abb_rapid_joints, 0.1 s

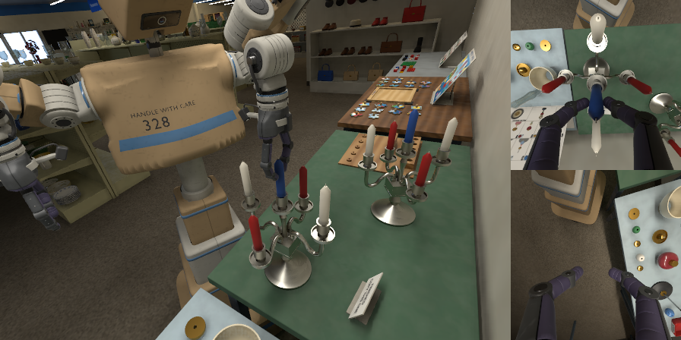R joints 138 54 -114 133 -83 30 153, 284 -329 330, 0 0 -100, 98 22 0, 38, tips 0 -28 146, 0 27 147. L joints 129 7 -122 85 -67 40 105, 425 143 340, 0 0 -100, -50 87 0, 19, tips 0 19 145, 0 -17 146. Torso joints 554. Base. Camera 838 -73 637, -79 31 -53, 43 89 -12
T_ROB_R: MoveAbsJ [138.0,53.8,-113.6,133.2,-83.4,30.2,152.6], vmax, fine, tool0;
T_ROB_R: g_MoveTo 38.2;
T_ROB_R: Set_thumb [0.0,-27.5,146.4];
T_ROB_R: Set_index [0.0,27.3,146.8];
T_ROB_L: MoveAbsJ [129.3,7.0,-122.0,84.9,-67.0,40.1,105.0], vmax, fine, tool0;
T_ROB_L: g_MoveTo 19.4;
T_ROB_L: Set_thumb [0.0,18.8,145.4];
T_ROB_L: Set_index [0.0,-17.2,146.1];
Set_torso [553.7];
Set_base [0.0,0.0,0.0];

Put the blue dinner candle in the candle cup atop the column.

T_ROB_R: Set_thumb [0.0,-27.7,146.7];
T_ROB_R: Set_index [0.0,27.4,146.1];
T_ROB_L: g_MoveTo 27.7;
T_ROB_L: Set_thumb [0.0,24.8,145.4];
T_ROB_L: Set_index [0.0,-24.2,146.1];
Set_base [0.1,-0.2,0.0];
